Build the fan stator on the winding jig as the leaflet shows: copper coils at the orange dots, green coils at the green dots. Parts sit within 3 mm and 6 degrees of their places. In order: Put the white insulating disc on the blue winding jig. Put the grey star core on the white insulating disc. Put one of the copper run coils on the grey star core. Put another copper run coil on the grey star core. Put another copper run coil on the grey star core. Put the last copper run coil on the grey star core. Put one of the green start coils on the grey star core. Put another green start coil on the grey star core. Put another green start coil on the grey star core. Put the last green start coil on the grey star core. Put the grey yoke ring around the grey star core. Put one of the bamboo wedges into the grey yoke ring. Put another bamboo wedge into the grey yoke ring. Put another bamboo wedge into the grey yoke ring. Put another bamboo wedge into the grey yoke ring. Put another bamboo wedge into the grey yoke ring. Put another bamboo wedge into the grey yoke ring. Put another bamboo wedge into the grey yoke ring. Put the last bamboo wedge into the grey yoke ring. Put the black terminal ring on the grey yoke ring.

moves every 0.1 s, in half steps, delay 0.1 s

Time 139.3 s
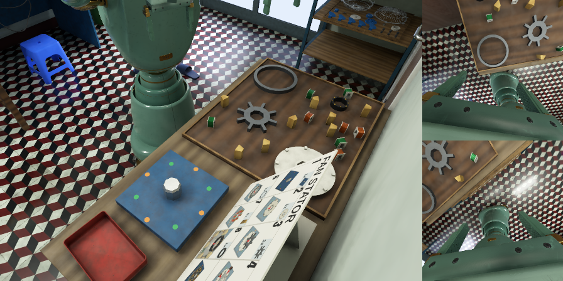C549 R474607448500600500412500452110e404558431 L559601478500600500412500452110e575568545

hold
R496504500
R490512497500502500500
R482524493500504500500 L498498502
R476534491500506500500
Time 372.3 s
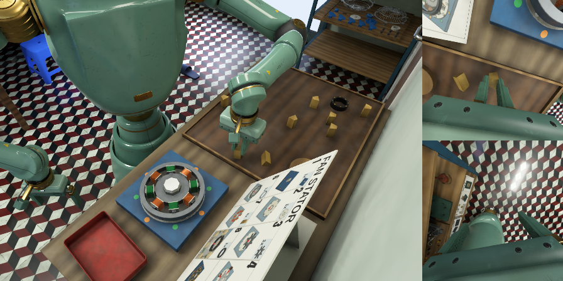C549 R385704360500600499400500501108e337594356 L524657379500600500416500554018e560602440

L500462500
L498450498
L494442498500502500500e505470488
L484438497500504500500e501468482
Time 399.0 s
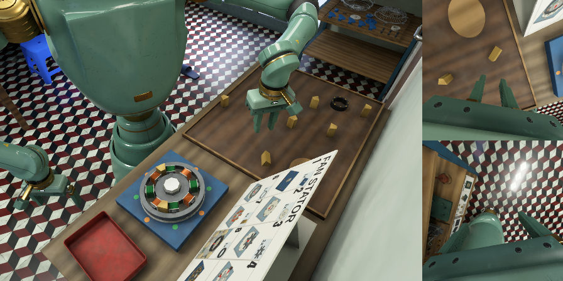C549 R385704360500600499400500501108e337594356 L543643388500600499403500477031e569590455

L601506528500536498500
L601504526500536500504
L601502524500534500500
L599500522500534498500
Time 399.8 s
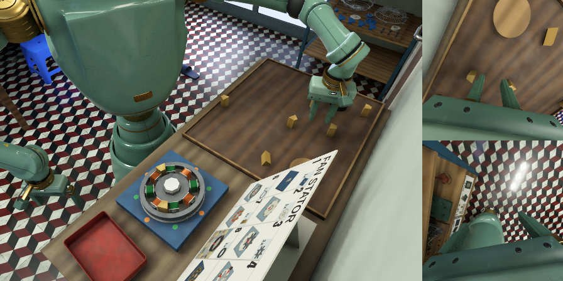C549 R385704360500600499400500501108e337594356 L587645399499600500405499530035e570591469

L549510511500520498500
L538520508500516498496
L524526503
L510526501
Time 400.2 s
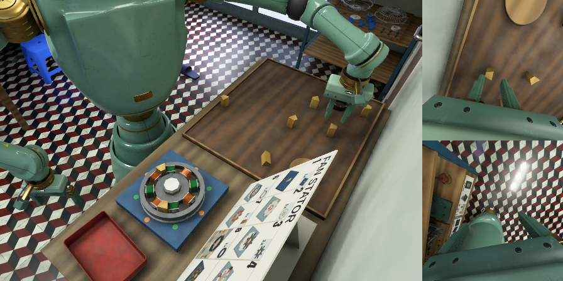C549 R385704360500600499400500501108e337594356 L596647401499600500409500542034e570592468

L500524498
L498518498
hold
hold
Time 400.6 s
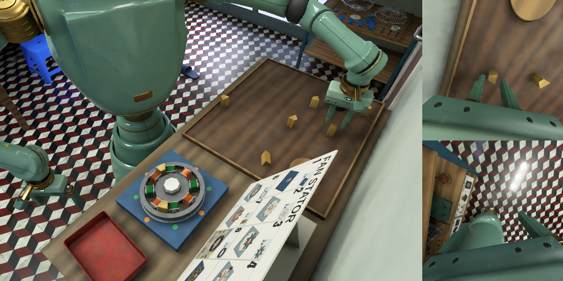C549 R385704360500600499400500501108e337594356 L597652401500600500410500543034e570594467

hold
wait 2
L500502500
L500504502
L500506504
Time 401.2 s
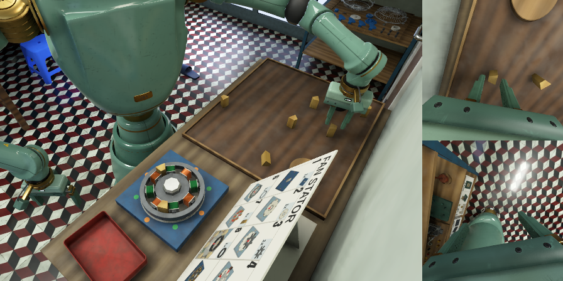C549 R385704360500600499400500501108e337594356 L597653401500600500409500542034e569594467

L502508504
L502510502
L500510500
L500510498
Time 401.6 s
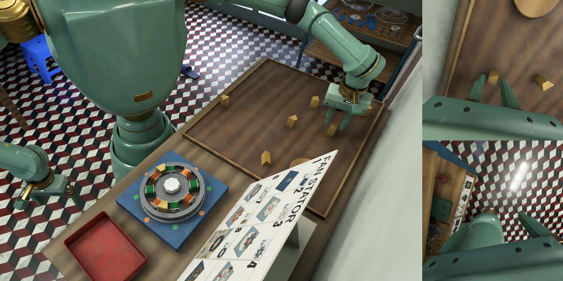C549 R385704360500600499400500501108e337594356 L598655401500600500409500543034e569595468

L502508498
L500506500
L498504502
hold
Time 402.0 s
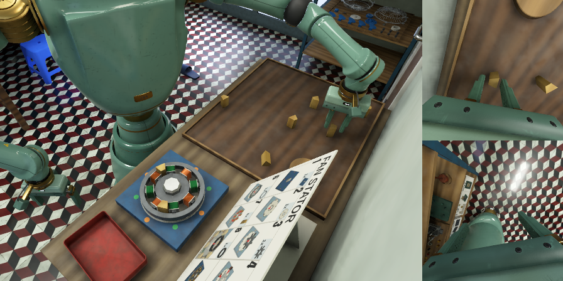C549 R385704360500600499400500501108e337594356 L598656401500600500409500543034e569596467

hold
L500500500500502500492
hold
hold
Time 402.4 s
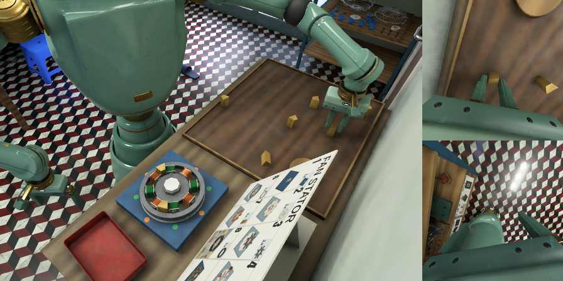C549 R385704360500600499400500501108e337594356 L598657401500600500410500543026e569596467

hold
L500498500498500500491
hold
hold
L500500502
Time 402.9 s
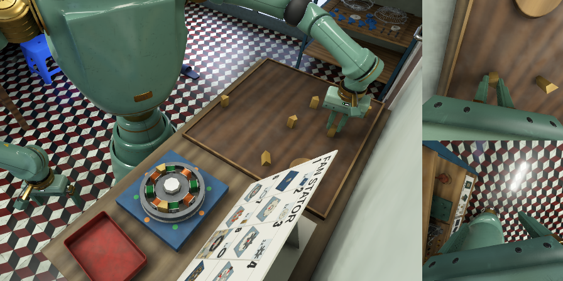C549 R385704360500600499400500501108e337594356 L598657401500600499410501543019e569596467

L500500502500500500491
hold
hold
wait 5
L500488500
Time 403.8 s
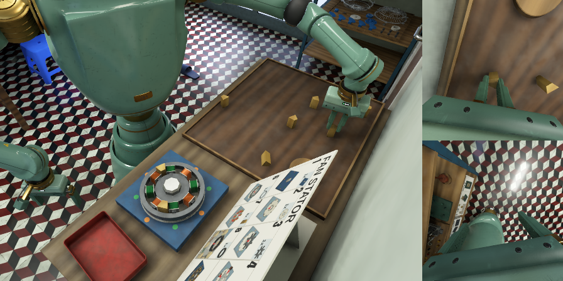C549 R385704360500600499400500501108e337594356 L598657401500600499410501543018e569596467

L500476500
L500462500
L500450500
L496438498502498500500
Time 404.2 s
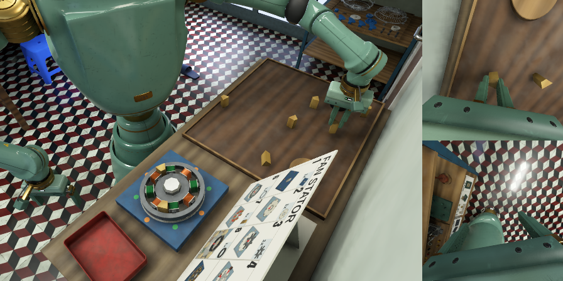C549 R385704360500600499400500501108e337594356 L598651401500600499410501543018e569594468

L484436497502496500500
L452450491500490502500
L421466486500486502500
L403484483502482500500
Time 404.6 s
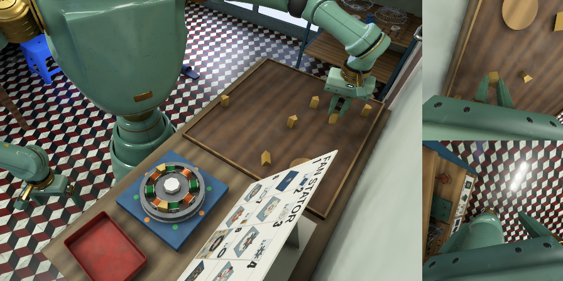C549 R385704360500600499400500501108e337594356 L589639399500600499407501537018e571589469

L395496480502482502500
L395500480500480502500
L395500480500480502500
L393500480500480502500
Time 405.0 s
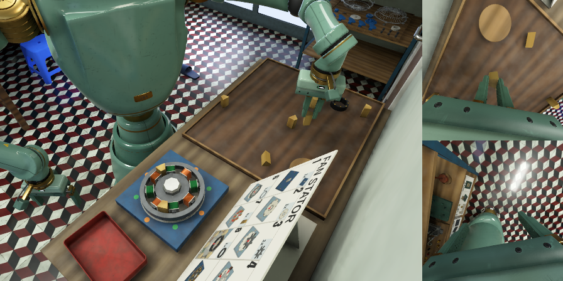C549 R385704360499600499400499501108e337594356 L570638395501600499403501525018e571588468

L391498478500480502500
L393498476500480502500
L399498474500482502500
L399500472500480502500
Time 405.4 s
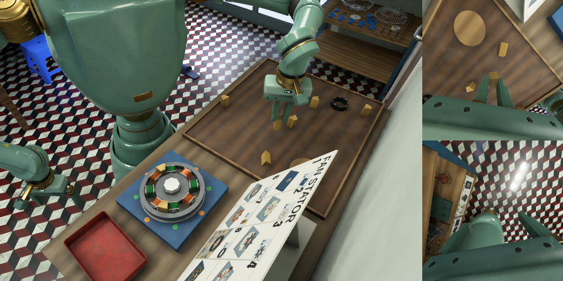C549 R385704360499600499400499501108e337594356 L545638390500600499400500509018e569588457

L400500468500480502500
L400500464500480502500
L402498460500480502500
L406498457500480502500
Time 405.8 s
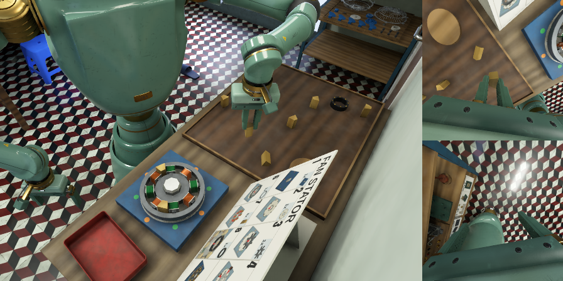C549 R385704360499600499400499501108e337594356 L524638382500600500400500494018e565588441

L409498451500480502500
L409496447498480500500e449498415
L411494443498480500500e443498417
L413496441498482502500e438496422
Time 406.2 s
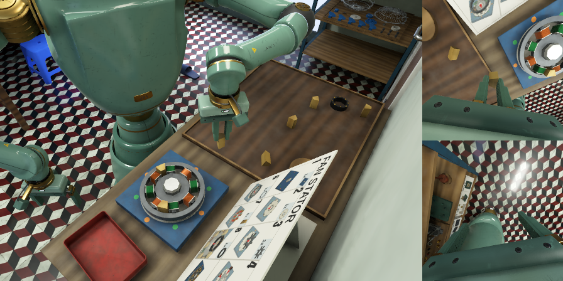C549 R385704360499600499400499501108e337594356 L507638372500600500402500481018e558586428

L415498441498482502500e434494426
L417496439498480500500e428492432
L417498439498480500500e423494436
L419498439498482502500e421496443
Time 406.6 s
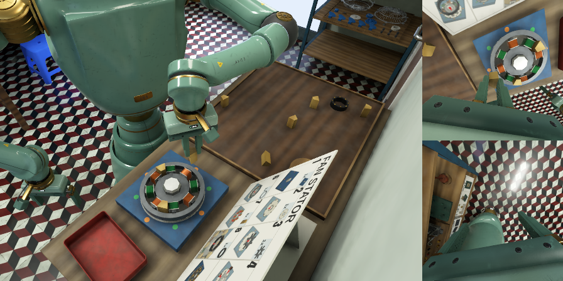C549 R385704360500600499400500501108e337594356 L487637358500600500406500466018e539584408

L425502442498482502500e421498451
L435500444498484500500e422498460
L445500449498486500500
L454500457498488502500
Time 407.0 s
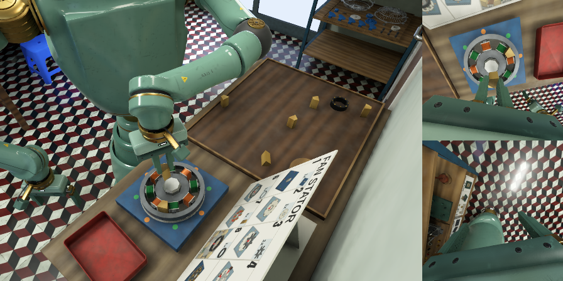C549 R385704360500600499400500501108e337594356 L473637346500600500411500455018e522584399

L462502466498490502500
L473508476498494500500
L483514485
L492516494
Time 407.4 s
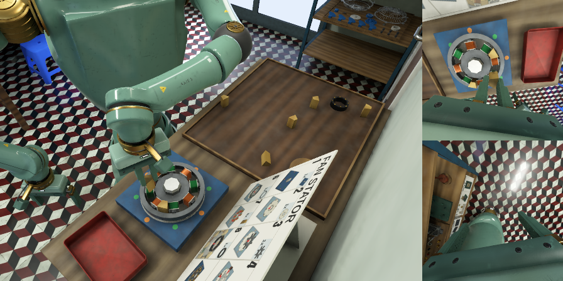C549 R385704360500600499400500501108e337594356 L466639340500600500413500450018e513584396

L498516498
hold
L500502500500498500500
hold
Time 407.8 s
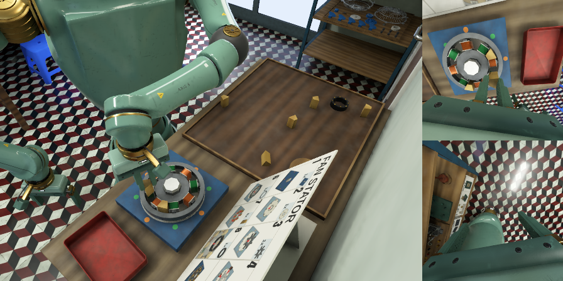C549 R385704360500600499400500501108e337594356 L466641340500600499413500450018e513586396

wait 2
L500502500
L502504496
L500506494
L500506494
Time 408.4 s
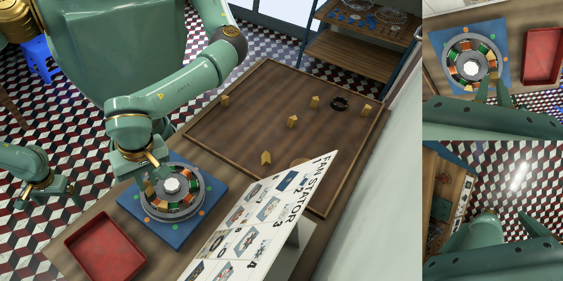C549 R385704360500600499400500501108e337594356 L466642339500600500414500450018e512586395

L500508498
L500508500
hold
hold
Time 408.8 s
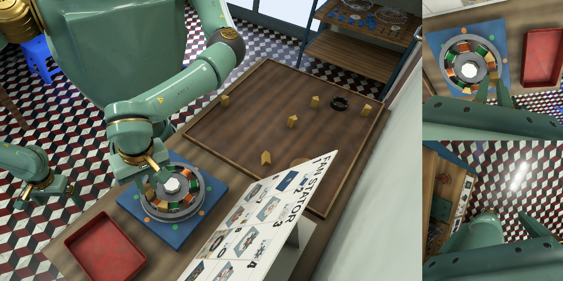C549 R385704360500600499400500501108e337594356 L466644339500600500414500450018e511587396

hold
hold
hold
L502498500
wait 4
L500502502
hold
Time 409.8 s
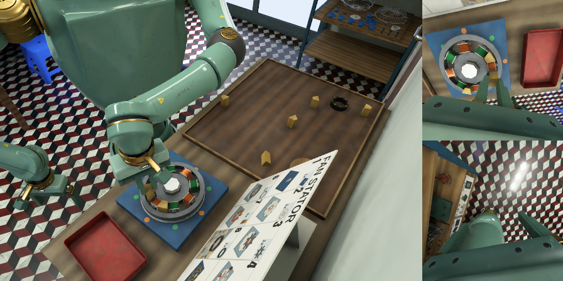C549 R385704360500600499400500501108e337594356 L466644338500600500414500450018e511587396

L500504502
L500504500
L498504500
L498504500
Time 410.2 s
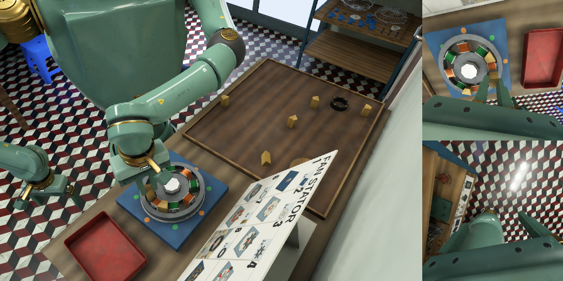C549 R385704360500600499400500501108e337594356 L467645339500600500414500450018e511588396

L500506500
L500506500
L500506502
L500506502
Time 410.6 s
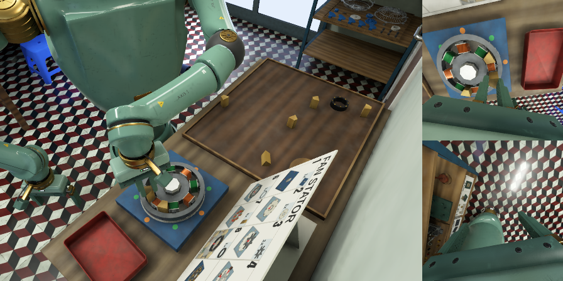C549 R385704360500600499400500501108e337594356 L466646338500600500414500450018e511589396

L500504502
L500506502
L500508502
L500510502
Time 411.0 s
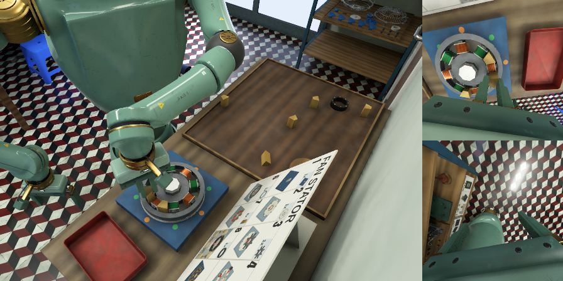C549 R385704360500600499400500501108e337594356 L466648339500600500414500450018e511590396

L500508500
L500508500
L500510500
L500510502
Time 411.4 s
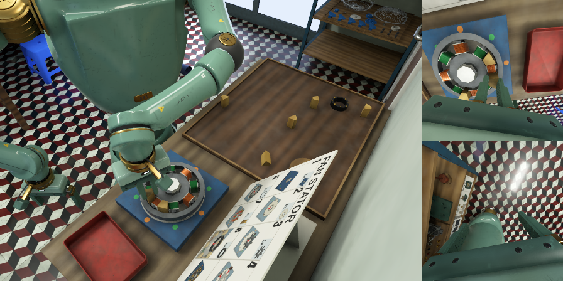C549 R385704360500600499400500501108e337594356 L466649338500600500414500450018e511590396

L500508502
L500506502
L498504500
L498502500
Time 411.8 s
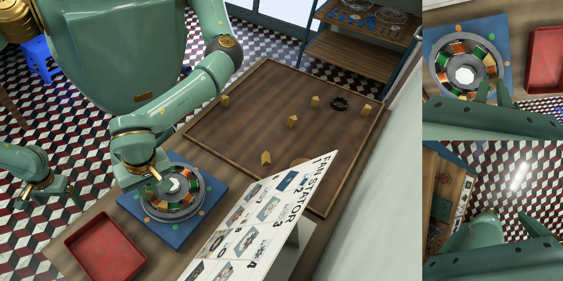C549 R385704360500600499400500501108e337594356 L466651339500600500414500450018e510592396

L500502500
hold
L500502502
hold
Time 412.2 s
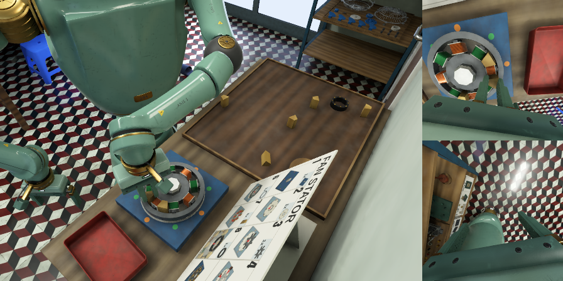C549 R385704360500600499400500501108e337594356 L466652338500600499414500450018e510592396

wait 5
L500500500
hold
hold
hold
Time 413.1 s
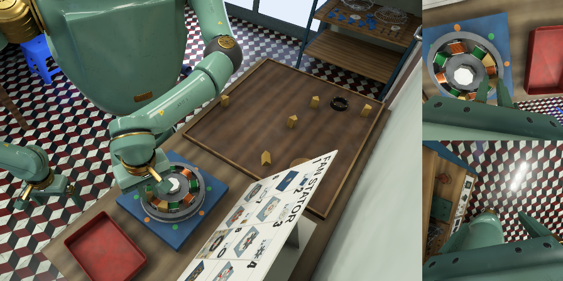C549 R385704360500600499400500501108e337594356 L466652338500600500414500450018e510592396

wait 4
L500500500500500500514
L500500500500500500509
hold
L500498502
hold
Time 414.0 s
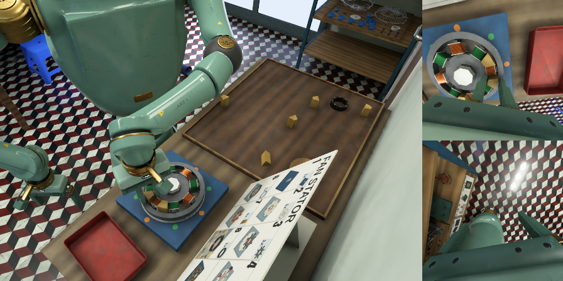C549 R385704360500600499400500501108e337594356 L466652338500600500414500450027e510592396

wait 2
L500496502
L502494502
L502490502
L502486500
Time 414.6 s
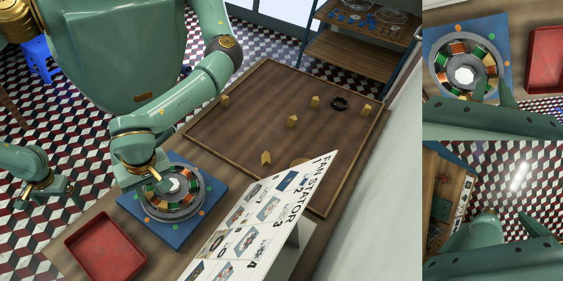C549 R385704360500600499400500501108e337594356 L466651339500600500414500450027e510592396

L502482500
L500480500
L500480500
L498480500
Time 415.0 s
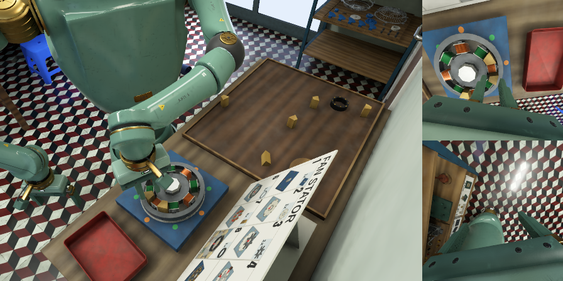C549 R385704360500600499400500501108e337594356 L467647338500600499414500450027e511589396

hold
hold
L500500500
hold
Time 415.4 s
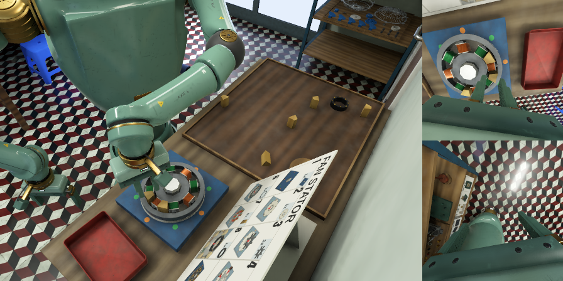C549 R385704360500600499400500501108e337594356 L466646338500600500414500450027e511588396

L502498502
L507498510500502500500
L517498519500504500500
L529498526500506500500
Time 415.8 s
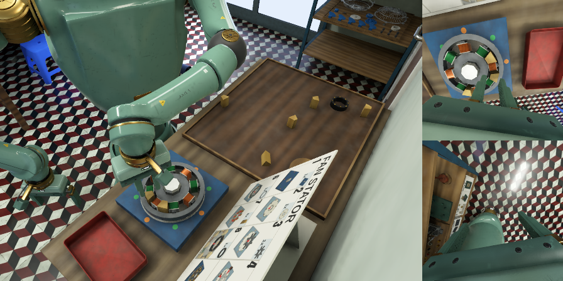C549 R385704360500600499400500501108e337594356 L468646340500600499413500451027e514588396

L540498532500510500500
L556498541500512500500
L569498552500514500500
L579496560502516500500
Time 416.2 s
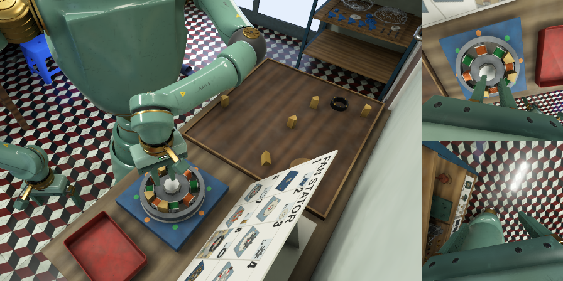C549 R385704360500600499400500501108e337594356 L477645347500600499410499457027e524589400

L582496567502516500500
L584498571502516500500
L584498573502518500500e582508571
L584498571502518500500
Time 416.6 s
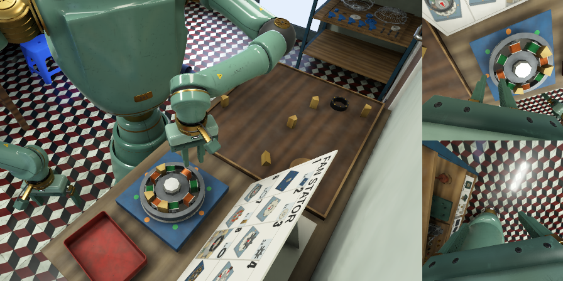C549 R385704360500600499400500501108e337594356 L494645361499600499405499468027e543589412

L582498567502518500500
L585498563502518500500
L587498561502518500500
L589496557502516500500
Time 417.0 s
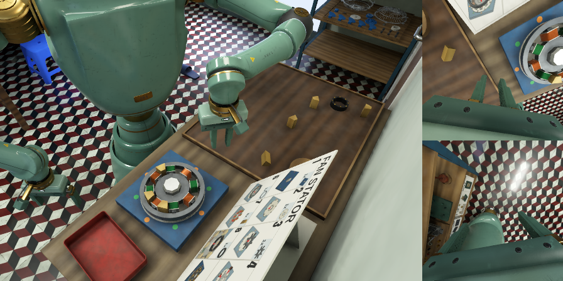C549 R385704360500600499400500501108e337594356 L512644375499600499402499481027e558590428

L591496555502516498500
L595498553502518498500e533502588
L597500552502518500505e527504588
L598500546502518500500
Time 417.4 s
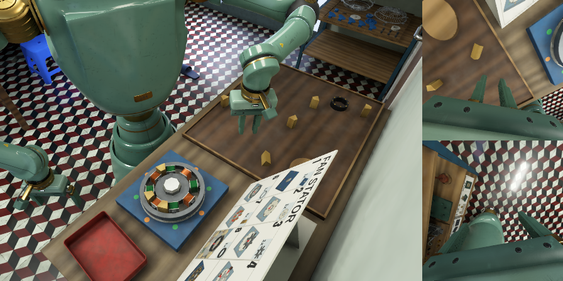C549 R385704360500600499400500501108e337594356 L534644388499600499400499495031e568590452

L598500540500518498500
L600502536500518498500
L604504536500516500500
L602502536500516500500
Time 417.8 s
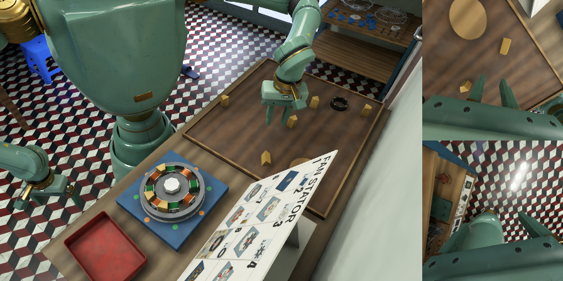C549 R385704360500600499400500501108e337594356 L552644395499600500400499507032e570589463

L598500536500516498503
L598500534500518498500
L600500532500518498496
L604498536500518498500
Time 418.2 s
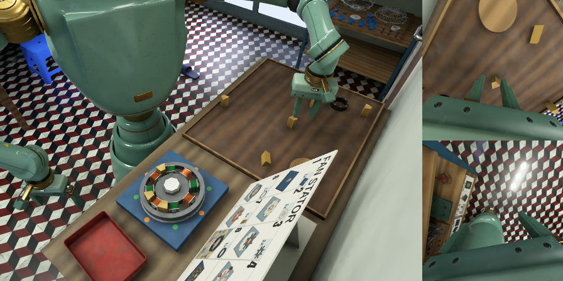C549 R385704360500600499400500501108e337594356 L574644402498600500402499519035e571588473

L606496538500516498500
L602498536500516500500
L600502536500518500500
L598504536500518498500
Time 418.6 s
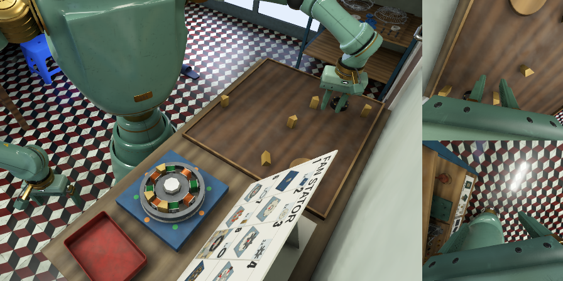C549 R385704360500600499400500501108e337594356 L599644411498600500406498533031e571587477

L596506535500516498505
L594502531500516498500
L591500527500516498500
L581500525498514498497
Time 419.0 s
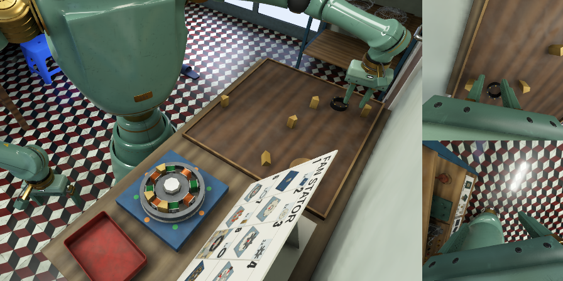C549 R385704360500600499400500501108e337594356 L616645418498600500410498543036e571588473

L571506524498512498500
L561512519500510496500
L545518511500508496500
L526524503
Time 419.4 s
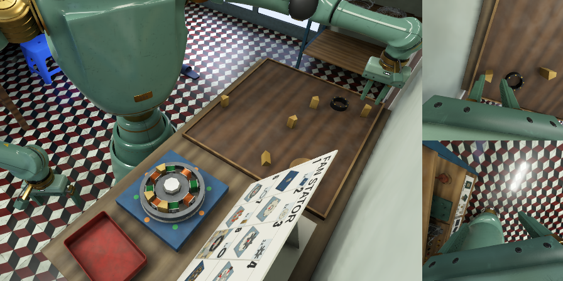C549 R385704360500600499400500501108e337594356 L631647423498600500414498550033e570589462

L510528501
L504526500502500498500
L500518498502500498504
L500508498
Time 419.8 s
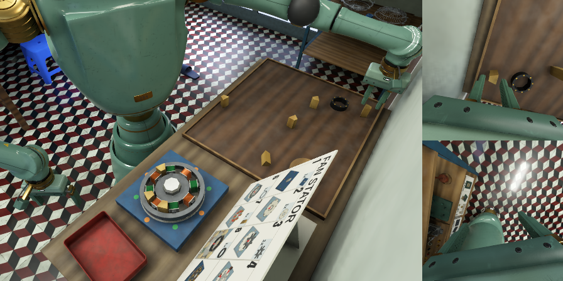C549 R385704360500600499400500501108e337594356 L633653423499600500414499551035e569590455

L500502500500500500497
hold
hold
hold
